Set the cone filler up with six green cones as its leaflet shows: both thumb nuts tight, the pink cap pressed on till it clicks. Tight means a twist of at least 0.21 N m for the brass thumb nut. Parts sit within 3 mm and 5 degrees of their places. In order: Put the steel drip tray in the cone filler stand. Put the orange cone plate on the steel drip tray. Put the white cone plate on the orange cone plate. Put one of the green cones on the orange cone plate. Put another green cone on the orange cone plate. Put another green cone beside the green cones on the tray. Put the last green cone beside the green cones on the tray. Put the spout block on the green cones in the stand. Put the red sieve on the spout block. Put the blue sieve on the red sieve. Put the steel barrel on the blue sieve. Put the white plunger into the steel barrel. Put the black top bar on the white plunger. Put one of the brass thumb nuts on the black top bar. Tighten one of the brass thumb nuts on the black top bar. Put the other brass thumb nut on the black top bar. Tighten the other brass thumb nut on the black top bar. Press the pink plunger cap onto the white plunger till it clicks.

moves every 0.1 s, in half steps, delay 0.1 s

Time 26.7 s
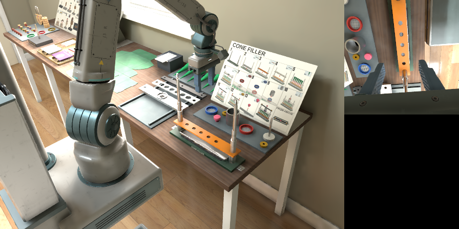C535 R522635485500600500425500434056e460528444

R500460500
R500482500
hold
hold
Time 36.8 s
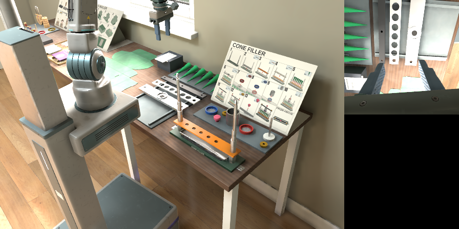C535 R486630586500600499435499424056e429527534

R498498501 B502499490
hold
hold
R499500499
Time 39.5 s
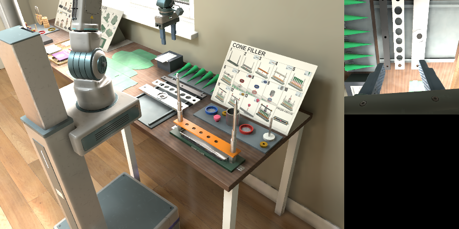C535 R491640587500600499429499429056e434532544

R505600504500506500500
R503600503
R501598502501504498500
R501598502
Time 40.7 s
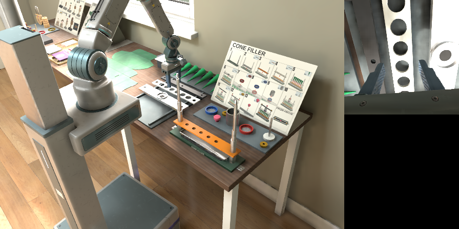C535 R492695588500600499426499433056e455558568

hold
hold
R501508498
R501520498
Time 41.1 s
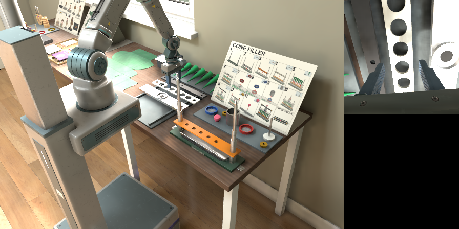C535 R492695588500600500426499433056e456558568

R500534500
R500544500
R500538500
R502524501
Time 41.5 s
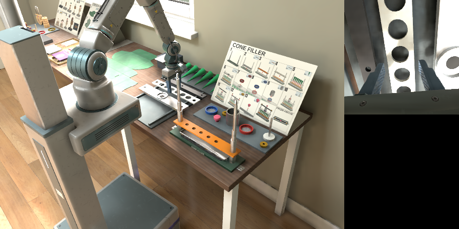C535 R492703588500600499426499433056e459564571

R500512500
hold
hold
hold
R500498500498502499460
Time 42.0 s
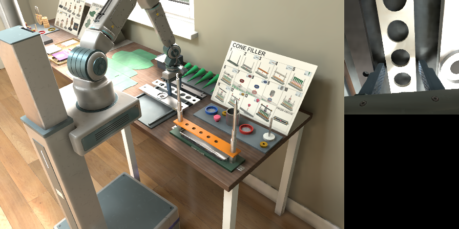C535 R492705588500600499426499433056e460565571

R500500500498502499460
R500500500500500500460
R500500500500500500490
R500500500500500500490
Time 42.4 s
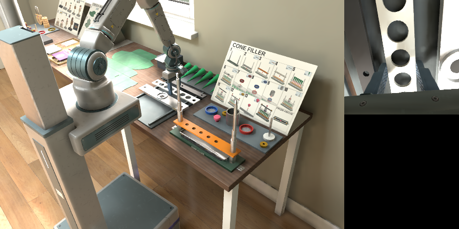C535 R492705588500600499425499434046e460565572

R498500499500500500490
hold
R500500500
hold
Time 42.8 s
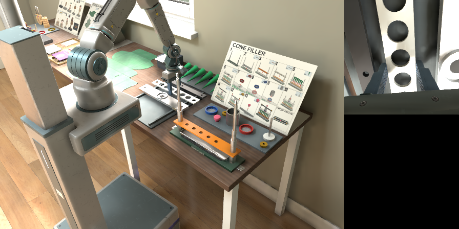C535 R492705588500600499425499434046e460565572

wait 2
R500486500
R500472500
R501464496
R505462489
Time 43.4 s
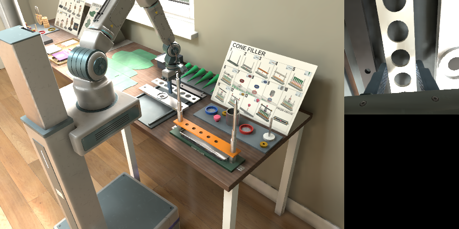C535 R492701588500600499425499434046e457561570

R515452471
R520442452
R529434436
R531430428
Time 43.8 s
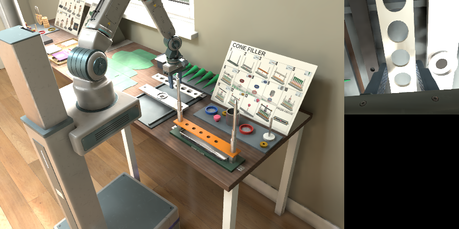C535 R495690580500600499425499434046e457551561

R534430425
R535432423
R533434420
R532436418
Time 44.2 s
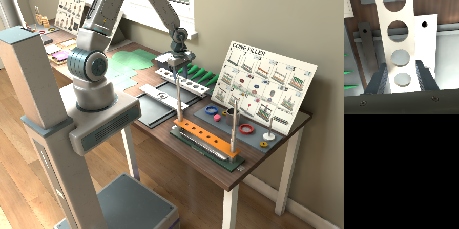C535 R503675564500600499425499434046e455541547

R530436417
R530438417
R530438417
R531440415
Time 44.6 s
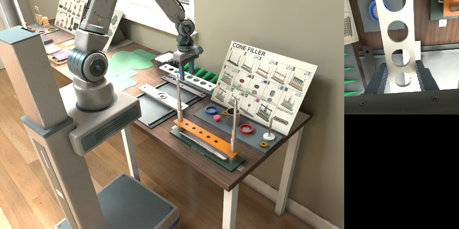C535 R510661545500600499425499434046e453533534

R529442413
R529442413
R527442412500502500500
R526446410
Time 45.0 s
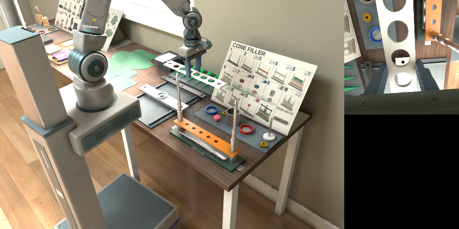C535 R516648526500600499425499434046e449529523

R523448407
R521450404
R518456403
R514462402
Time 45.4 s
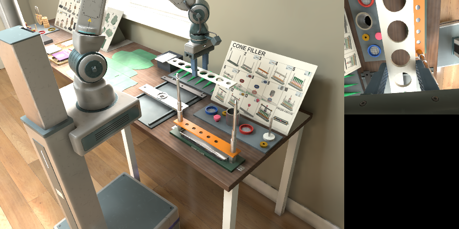C535 R521636506500600500425500434046e448527515

R506476406
R501492417
R497508445
R498516472
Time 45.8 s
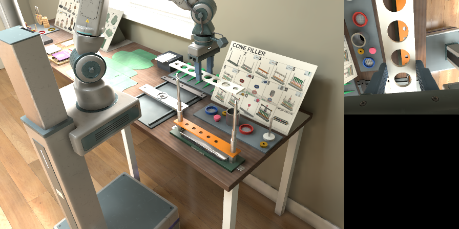C535 R522632486500600500425499434046e450527511

R498512491
R499504498
hold
hold
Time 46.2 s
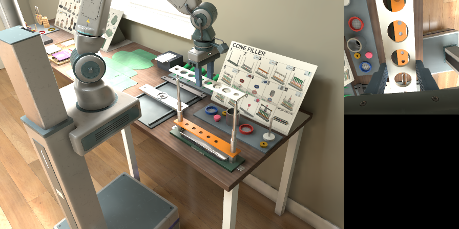C535 R522634484500600499425499434046e451527511

R501512502
R501528502501502498500
R502546501
R500560500
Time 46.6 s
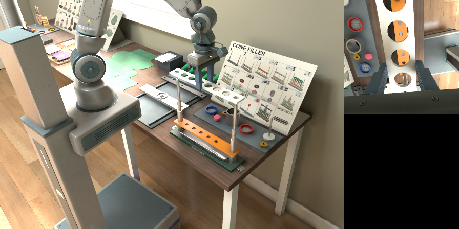C535 R522640484500600499424500435046e455529511

R500568500
R500568500
R500568500
R501568498
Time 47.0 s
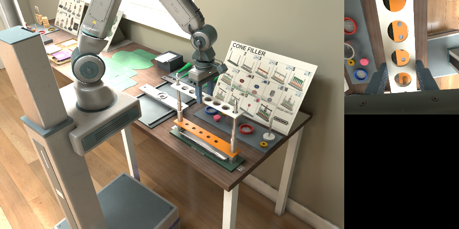C535 R522656484500600499424500435046e465534512

R501564498
R500556500
R500538500
R499524502
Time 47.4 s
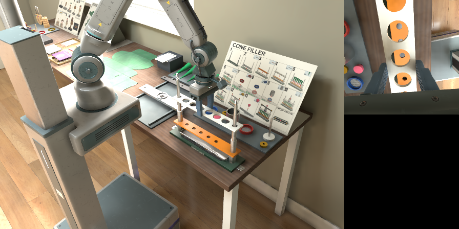C535 R522668484500600499424500435046e473539512

R500516500
R500514500
hold
R500502500
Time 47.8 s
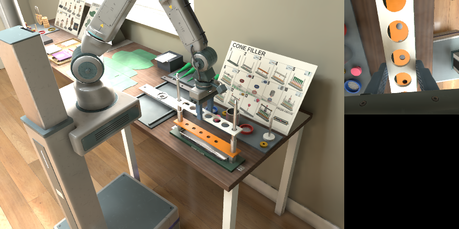C535 R522671484500600499424500435046e475541511

hold
hold
R500512500
R500526500
R500538500
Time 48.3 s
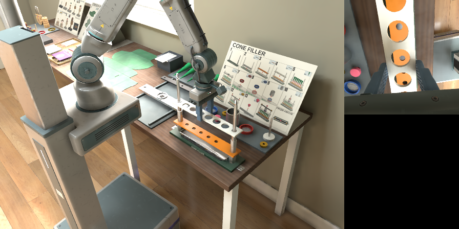C535 R522674484500600499424500435046e477542511

R500542500
R500534500
R500520500
R500508500
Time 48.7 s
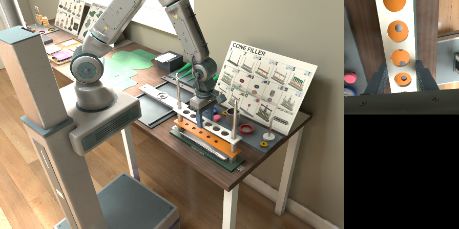C535 R522681484500600499424500435046e482546509

hold
hold
R500500500500500500515
R500500500500500500511
hold
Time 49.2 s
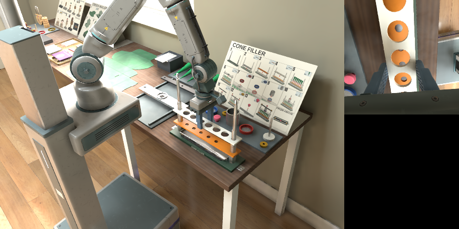C535 R522681484500600499424500435059e482546509

hold
hold
hold
R500488500
R501472502
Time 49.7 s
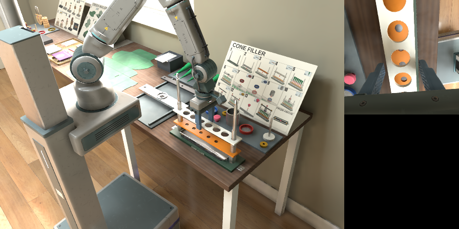C535 R522680484500600500424500435057e481546509

R501456513
R502446528
R506444552500496500500
R508452573501490498500
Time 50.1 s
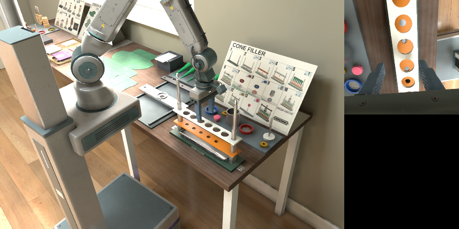C535 R523669491501600500425500434057e473540515

R507462590499480496500
R505472597502472494500
R504482603502468492500
R502490607502468492500
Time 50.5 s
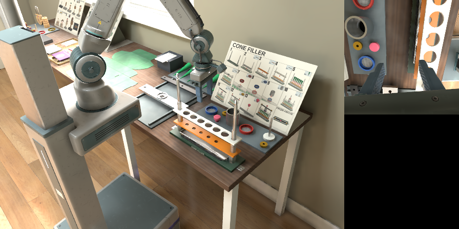C535 R524663512505600501439504421057e465536522

R500494608502468492500
R498498608502468492500
R494502607502468492500
R494504608502470492500
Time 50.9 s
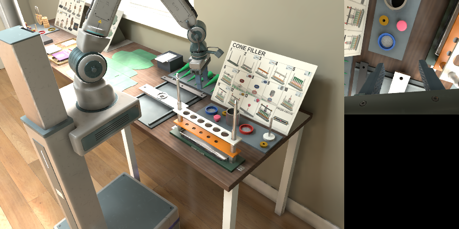C535 R524662536510599504460508409057e461535529

R492506608504472493500
R490510607504472495500
R488514605502472494500
R488514607502472492500
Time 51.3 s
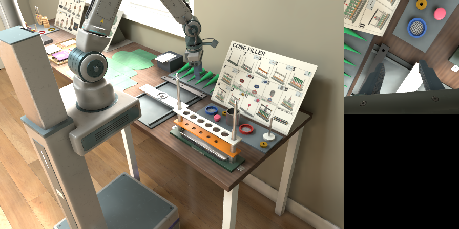C535 R522664560514599508481511402057e459538537

R486514606502474492500
R486516604502474492500
R485520604502474494500
R483522603502472494500
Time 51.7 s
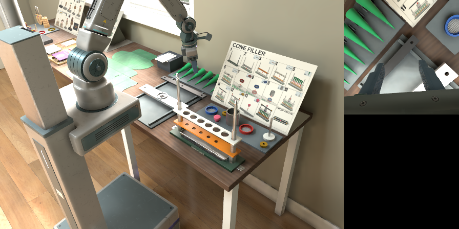C535 R519668583517598512502512401057e459543548

R483524603504472493500
R481526603504474493500
R479528600502474494500
R479530602502472494500
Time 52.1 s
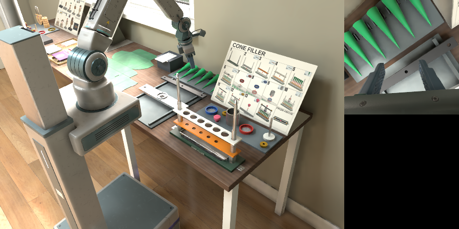C535 R515674606518597517523513403057e458550558

R481532601502470492500
R484532599502470492500
R484534599504468493500
R484536597504468493500
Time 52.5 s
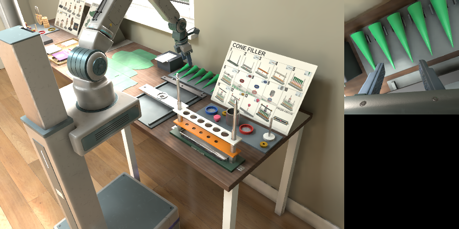C535 R511681629518596523545513412057e459561569

R489540595503470490500
R492544591502470492500
R498546580504478495500
R506542564503486497500
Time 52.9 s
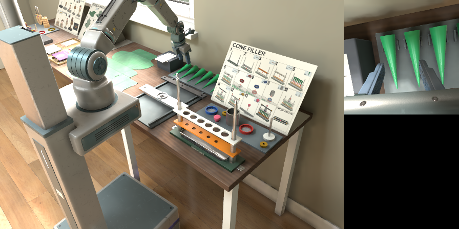C535 R509690649518594528563511423057e460575578

R510532545501492498500
R509522526501496498500
R507510510
hold
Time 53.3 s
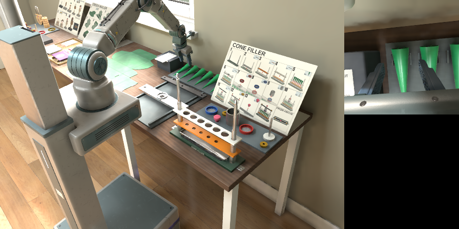C535 R510696656518594529566510426057e461584581

hold
hold
R506506508500500500489
R512516516
R519528522
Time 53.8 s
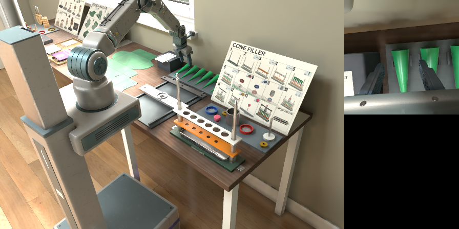C535 R511696657518594530566511426046e462587582

R523532528
R522528525
R516520517
R507510506
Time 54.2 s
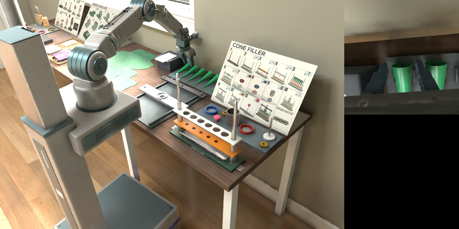C535 R516703662518594529566510426046e464598584

R502502501
hold
hold
R500500500500500500496
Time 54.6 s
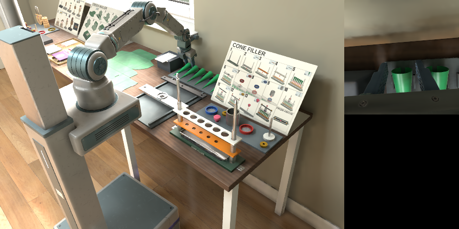C535 R516703663518594529566510426046e464598584

hold
R500500500500500500496
hold
R500500500500500500496
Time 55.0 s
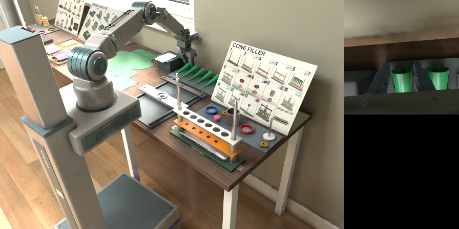C535 R516703663518594529566510426039e464598584

hold
R500500500500500500496
hold
R500500500500500500496
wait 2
R494490492
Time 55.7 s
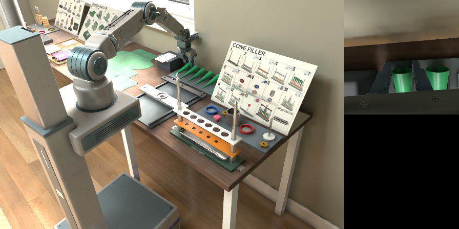C535 R516703663518594529566510426034e464598584

R486478483
R477462471
R473450457501498498500
R479436444500496492500
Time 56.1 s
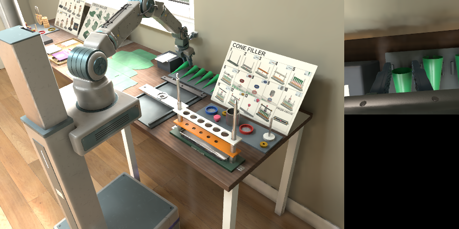C535 R512696657519594530567510426034e462585581

R489426437499492487500
R506420435501488484500
R523420434500484479500
R534420433501482475500
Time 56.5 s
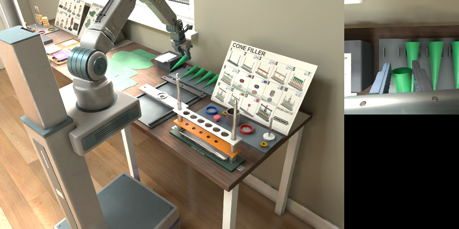C535 R513679643528590533574502433034e458564572

R540422433504480472500
R544426434504478470500
R549428433504478470500
R547432430506478473500
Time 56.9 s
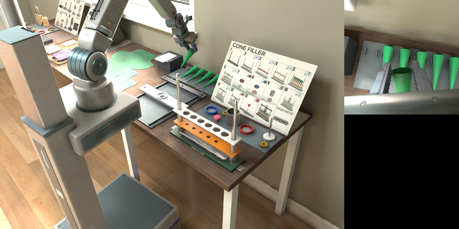C535 R522662628541581541583486445034e457549559

R544434427508478473500
R540440420508476473500
R535444414509476476500
R528450410512478479500
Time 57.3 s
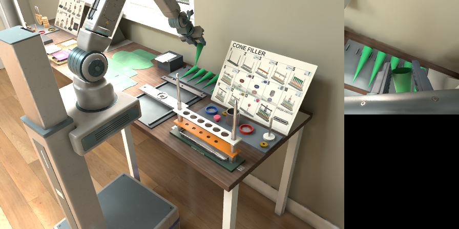C535 R530648611548570554587472459034e461540539

R521456406514480481500
R513466404517482486500
R509474403517486490500
R507480398519490493500
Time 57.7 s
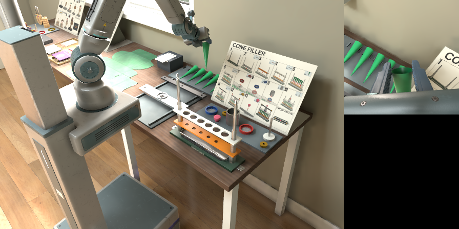C535 R534640590547557567588466467034e465535518

R505484397520494497500
R503488397521496500500
R505490395523500500500
R506490393525504501500
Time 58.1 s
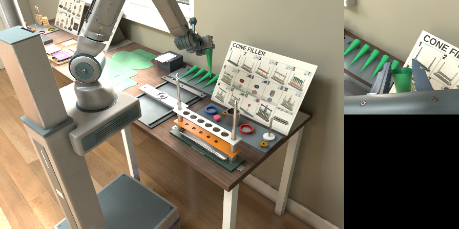C535 R534636567546545577588470464034e466534503

R506492392526506503500
R508492392526506503500
R510494393527508501500
R510494393529510500500
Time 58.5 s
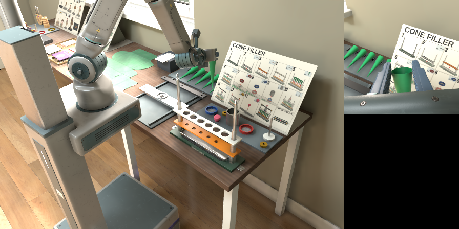C535 R536634543550530581587480455034e470538490

R511494391529512500500
R513492389528512498500
R513492391526512497500
R511494391526514495500
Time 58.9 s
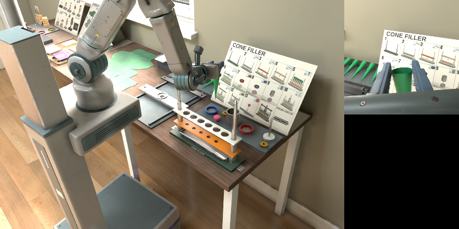C535 R538632518557512581582490444034e473544476

R509496390526514495500
R504500391525512493500
R504504391523512492500
R502508392521512492500
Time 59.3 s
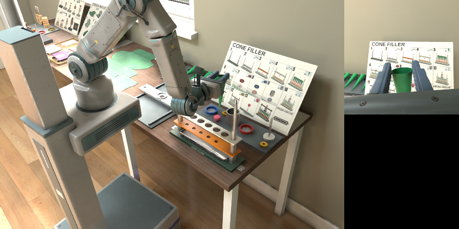C535 R540632493565495576576497435034e475553461

R499512396519510491500
R498518406517510490500
R496524420515508492500
R497524447510506495500
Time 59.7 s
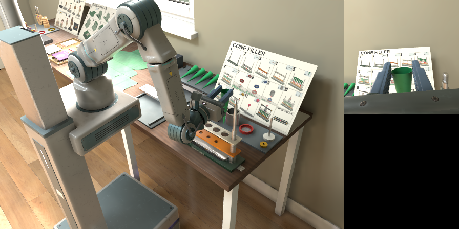C535 R539636472569481570571501430034e475565447

R498522472505504497500
R499512489
R501504498
hold
